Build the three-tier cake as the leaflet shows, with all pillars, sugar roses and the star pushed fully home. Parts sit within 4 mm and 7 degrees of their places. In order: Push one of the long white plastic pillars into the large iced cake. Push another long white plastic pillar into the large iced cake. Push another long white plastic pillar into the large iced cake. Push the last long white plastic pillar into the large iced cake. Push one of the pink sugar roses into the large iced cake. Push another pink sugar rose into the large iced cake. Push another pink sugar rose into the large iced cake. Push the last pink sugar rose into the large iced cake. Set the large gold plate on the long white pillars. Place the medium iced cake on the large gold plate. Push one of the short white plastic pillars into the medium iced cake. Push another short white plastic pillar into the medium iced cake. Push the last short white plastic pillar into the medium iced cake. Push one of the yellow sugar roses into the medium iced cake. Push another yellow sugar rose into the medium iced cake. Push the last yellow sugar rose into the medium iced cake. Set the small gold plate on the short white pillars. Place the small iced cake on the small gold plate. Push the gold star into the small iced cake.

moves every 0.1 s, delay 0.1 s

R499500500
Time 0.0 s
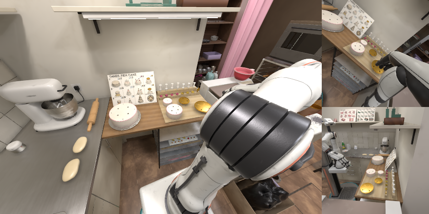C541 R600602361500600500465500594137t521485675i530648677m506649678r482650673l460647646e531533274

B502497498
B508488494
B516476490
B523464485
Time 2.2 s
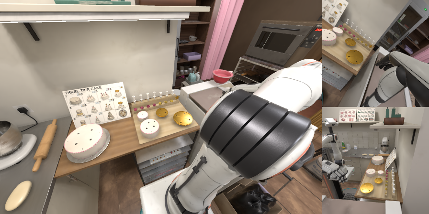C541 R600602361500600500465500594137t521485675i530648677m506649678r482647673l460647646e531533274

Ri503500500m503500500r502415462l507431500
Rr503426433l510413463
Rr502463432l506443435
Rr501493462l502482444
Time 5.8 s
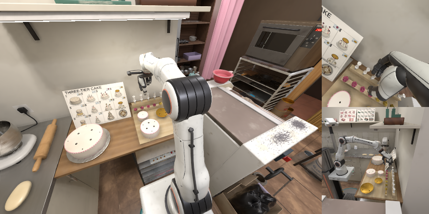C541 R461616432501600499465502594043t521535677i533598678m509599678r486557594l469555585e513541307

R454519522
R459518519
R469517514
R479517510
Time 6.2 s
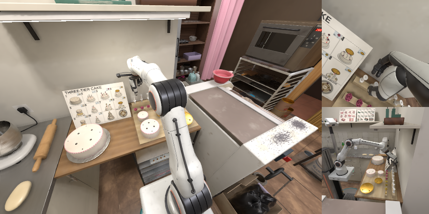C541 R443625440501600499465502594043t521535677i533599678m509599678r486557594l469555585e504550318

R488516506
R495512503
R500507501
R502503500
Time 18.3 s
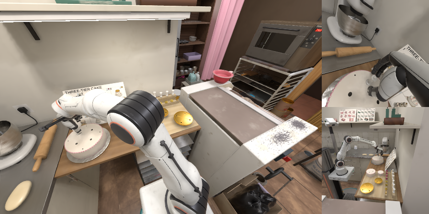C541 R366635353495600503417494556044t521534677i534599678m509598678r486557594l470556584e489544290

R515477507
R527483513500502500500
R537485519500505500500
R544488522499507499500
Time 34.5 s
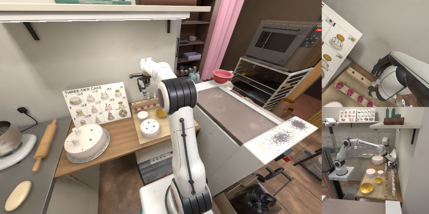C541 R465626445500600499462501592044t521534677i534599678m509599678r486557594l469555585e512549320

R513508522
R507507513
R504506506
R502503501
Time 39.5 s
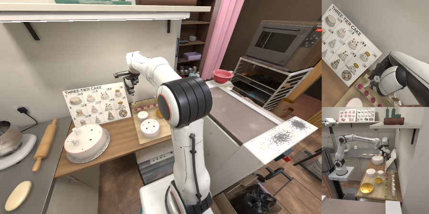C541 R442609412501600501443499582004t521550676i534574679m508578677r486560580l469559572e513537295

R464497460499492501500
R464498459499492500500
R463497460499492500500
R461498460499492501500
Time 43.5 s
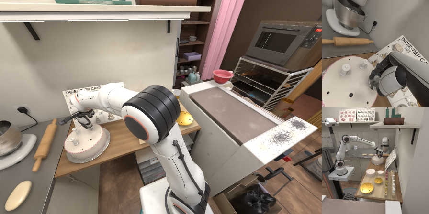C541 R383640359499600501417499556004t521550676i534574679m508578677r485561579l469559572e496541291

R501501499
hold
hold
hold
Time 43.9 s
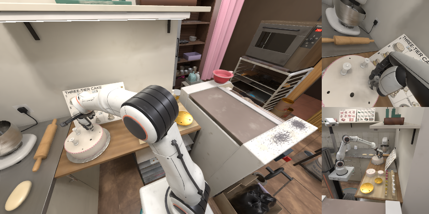C541 R383641359499600501417499556004t521550676i534574679m508578677r485561579l469559572e495541291

Rt500505499i499497499m500498500
Rt500499500i500499500m500499500
Ri500501500m500501500
Rt500499500i500502500m500502500
Rt500498500i500504500m500503500
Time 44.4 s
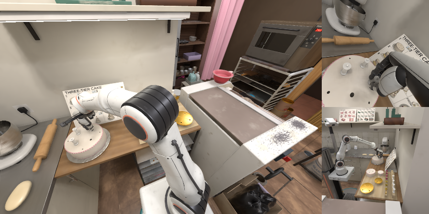C541 R383641359499600501417499556007t521549677i534575679m508578678r485561579l469559572e495541291

Rt500497500m500503500
Rt501492500i500509499m500509500r500498505l501498504
Rt501488500i499517501m500514500l500498505
Rt501486500i499519500m500515500r501496506l501497505
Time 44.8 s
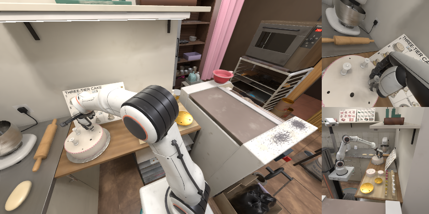C541 R383641359499600501417499556020t521543677i534582678m508586678r485559582l469558575e495541291

Rt500492500i500513500r500498507l501499506
Rt500498500i500506499r500499506l501499505
Rr500501505l501500505
Rr500500503
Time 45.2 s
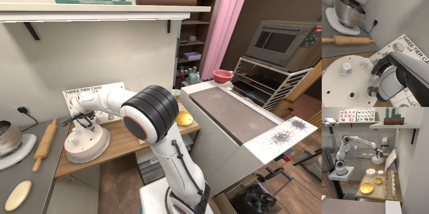C541 R383641359499600501417499556044t521533677i534598678m508598678r486557590l470556582e495541291

Rr500500503l500500502
R501496500l500500501
R502489500
R502480500
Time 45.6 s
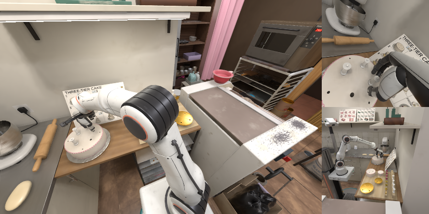C541 R383640359499600501417499556044t521534677i534599678m508598678r486557594l470556584e496541291

R503472500
R507471503
R514474508
R524481513499502500500
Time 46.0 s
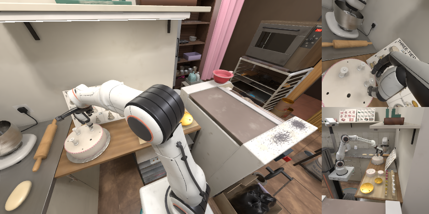C541 R385629361499600501417498556044t521534677i534599678m508598678r486557594l470556584e500539289

R535485518499504500500
R541489522500506500500
R542490525500507500500
R541492527500507499500
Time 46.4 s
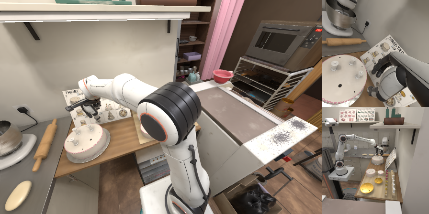C541 R400623369498600501421498562044t521534677i534599678m508598678r486557594l470556584e508536287

R541493529500507499500
R542494530500506499500
R542496531500506499500
R542497533500507499500
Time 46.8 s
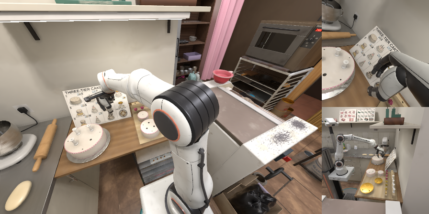C541 R417620382498600501428498569044t521534677i534599678m508598678r486557594l470556584e513535287

R541497534500507499500
R540497534500507499500
R540500536500507499500
R538501538501507499500
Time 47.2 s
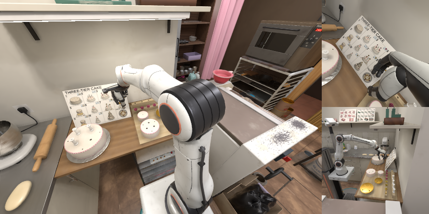C541 R435619397499600500435499576044t521534677i534599678m508598678r486557594l470556584e515535291

R537499538501507499500
R537500538501507499500
R536501538501507499500
R535503538501507499500
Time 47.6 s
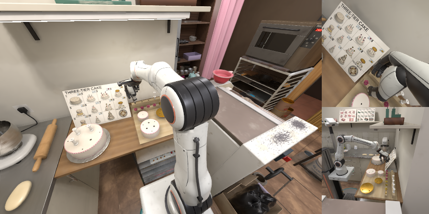C541 R451620415499600500444500583044t521534677i534599678m508598678r486557594l470556584e515538298

R536503540501507499500
R535504540501507499500
R534504542501507500500
R532506542501506500500
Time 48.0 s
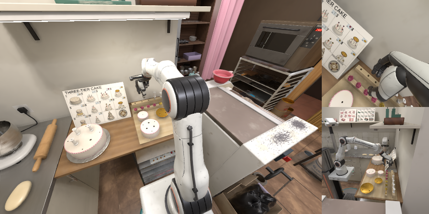C541 R466622433500600499453500588044t521534677i534599678m508598678r486557594l470556584e516543310

R531507541501506499500
R528508538501507499500
R524509533502506500500
R519510526502505500500
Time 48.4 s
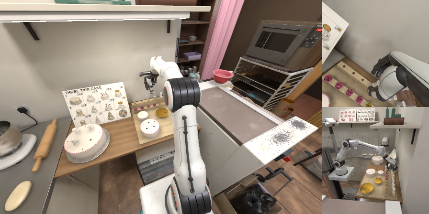C541 R479626450500600499461501592044t521534677i534599678m508598678r486557594l470556584e517550323

R516509521
R510507514
R505507507
R502505502
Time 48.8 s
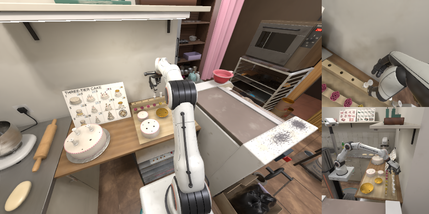C541 R485630459500600499464501593044t521534677i534599678m508598678r486557594l470556584e518555328

hold
hold
R500499499
hold
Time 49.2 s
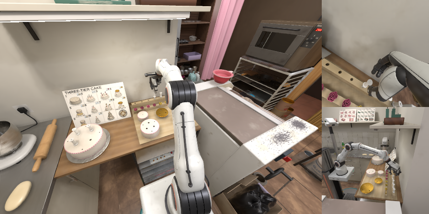C541 R485631459500600500464500593044t521534677i534599678m508598678r486557594l470556584e518555328

hold
hold
R499499498
hold
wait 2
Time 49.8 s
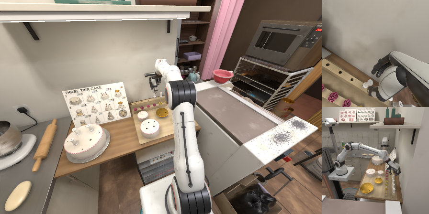C541 R485631459500600500464500593044t521534677i534599678m508598678r486557594l470556584e518555328

R500506499
R500513499
R500520499
R501522499
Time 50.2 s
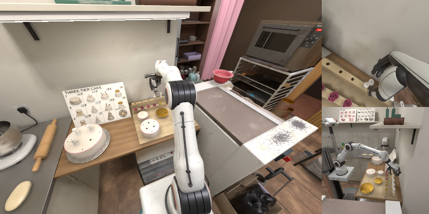C541 R485635459500600500464500593044t521534677i534599678m508598678r486557594l470556584e517556329

R501519498
R501512499
R501504499
R500501499
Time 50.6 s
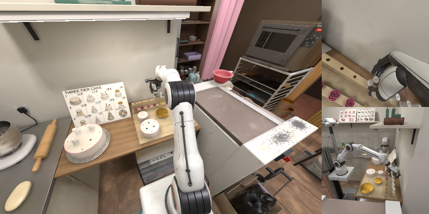C541 R485642459500600500464500593044t521534677i534599678m508598678r486557594l470556584e517556330

hold
hold
Rt500503500i500497500m501497500
Rt500505500i500494500m501495500
R501499500t500505500m500495500
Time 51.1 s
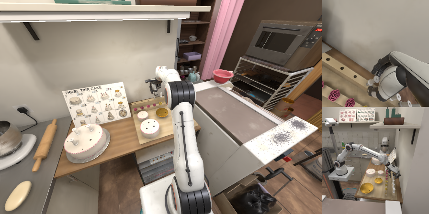C541 R485643459500600500464500593041t522535677i534597678m509597678r486557594l470556584e517556330

Rt500505500i500494500m500495500
Rt500504500i500494500m500495500
Rt500504500i500494500m500495500
Rt500504500i500494500m500495500
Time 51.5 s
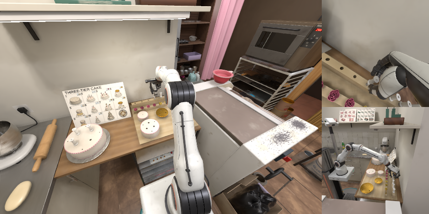C541 R485643459500600500464500593027t522541677i534589678m509590678r486557594l470556584e517557330

Rt500504500i500494500m500495500
Rt500504500i500494500m500495500
Rt499505500i500494500m500495500
Rt499505500i500494500m500495500
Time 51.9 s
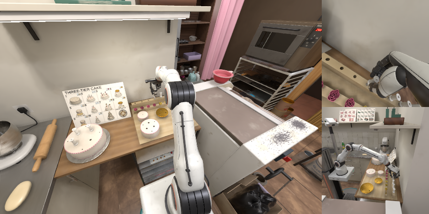C541 R485643459500600500464500593015t522546677i534582678m509583678r486557594l470556584e517557330

Rt500505500i500494500m500495500
Rt500505500i500494499m500495500
Rt501500500i500499499m500494500
Rt501505499i499497499m500499499r500500499
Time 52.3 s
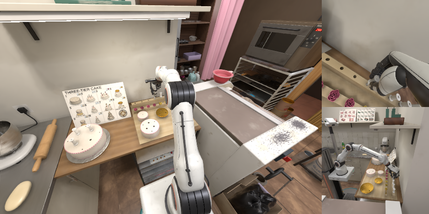C541 R485643459500600500464500593007t521549677i534576679m509578679r486557594l470556584e517556330

Rt501509497i499496499m499498498r500501496l501500497
R500499499m500499498r500500496l501501496
Rt500507498r500500496
R500497500r500500496l501501496
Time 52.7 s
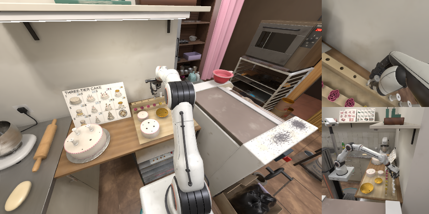C541 R485643459500600500464500593005t521551677i534576679m509578678r486557590l470556581e517557330

R501492500r500500496
R502484499r500501496l500501497
R501472498t501508498m499497499r500501496l500501497
R500464497r500501496l500501497
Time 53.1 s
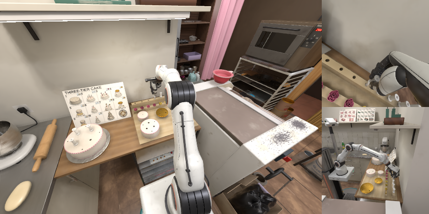C541 R485638459500600500464500593006t521551677i534576679m509579678r486558585l470557577e518555329

R495458492i499496498m500496498l500501497
R490459485499499500500i498495498m500496498r499501497l500501497
R480464476499496500500t501509497r499502498
R472472468500494499500
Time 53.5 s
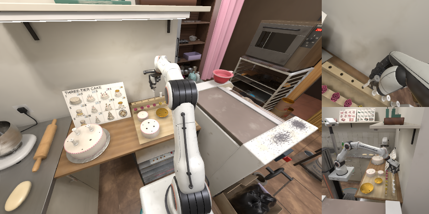C541 R482621455500600500463500593005t521551677i534576678m509578678r486559581l469559573e517550323

R468478462500494499500r500502499
R468482459499494500500
R468484458499493500500
R468486458499493500500
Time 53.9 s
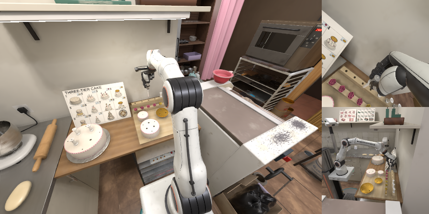C541 R468612439500600501455499589005t521551676i534576679m509578678r486561580l469559572e515542310

R466488457499493500500
R466490457499493500500
R465491456499493501500
R465491456498494501500
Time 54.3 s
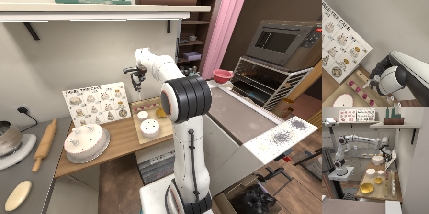C541 R453607420501600502446499584005t521551676i534576679m509578678r486561580l469559572e515537297

R467492457498494500500
R466493456499493500500
R466494456499493501500
R467496457499493501500
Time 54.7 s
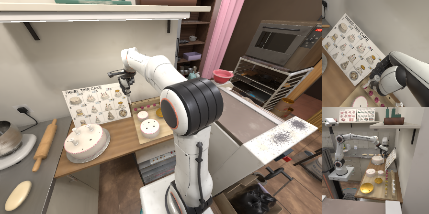C541 R438604401501600501438499578005t521551676i534576679m509578678r486561580l469559572e516535288

R467499458499494500500
R466499457499494500500t500508498
R466499458499493500500
R467498457499493501500
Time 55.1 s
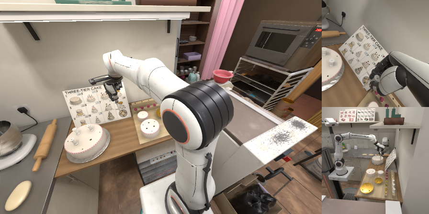C541 R423603383501600501431500572005t521551676i534576678m509578678r486561580l469559572e516534283

R467501457499493501500
R468503458499494501500
R467504459499494501500
R468506460499493501500
